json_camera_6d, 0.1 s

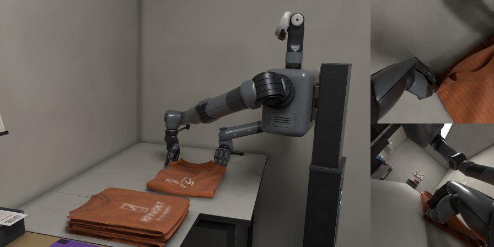R 176 211 1724, -20 80 -57, -16 -60 -78, 7, tips 17 35 123, 25 59 124, 6 60 124, -14 59 121. L -67 192 1775, -19 83 -52, -17 -55 -82, 3, tips 17 -39 122, 25 -58 124, 6 -59 124, -14 -58 121. Base. Camera 550, 3 -98 -18
{"right": {"position": [0.176, 0.211, 1.724], "rotation": [0.967, 0.064, -0.247, -0.160, -0.601, -0.783], "gripper": 0.007, "thumb": [0.017, 0.035, 0.123], "index": [0.025, 0.059, 0.124], "middle": [0.006, 0.060, 0.124], "ring": [-0.014, 0.059, 0.121]}, "left": {"position": [-0.067, 0.192, 1.775], "rotation": [0.966, 0.068, -0.250, -0.173, -0.552, -0.816], "gripper": 0.003, "thumb": [0.017, -0.039, 0.122], "index": [0.025, -0.058, 0.124], "middle": [0.006, -0.059, 0.124], "ring": [-0.014, -0.058, 0.121]}, "base": [0.000, 0.000, 0.000]}

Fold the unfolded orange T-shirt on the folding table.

{"right": {"position": [0.177, 0.210, 1.725], "rotation": [0.967, 0.064, -0.247, -0.160, -0.601, -0.783], "gripper": 0.015, "thumb": [0.017, 0.031, 0.124], "index": [0.025, 0.063, 0.124], "middle": [0.006, 0.062, 0.125], "ring": [-0.014, 0.063, 0.121]}, "left": {"position": [-0.067, 0.190, 1.778], "rotation": [0.966, 0.068, -0.251, -0.173, -0.551, -0.816], "gripper": 0.016, "thumb": [0.017, -0.030, 0.123], "index": [0.025, -0.064, 0.125], "middle": [0.006, -0.064, 0.124], "ring": [-0.015, -0.064, 0.121]}, "base": [0.000, 0.000, 0.000]}
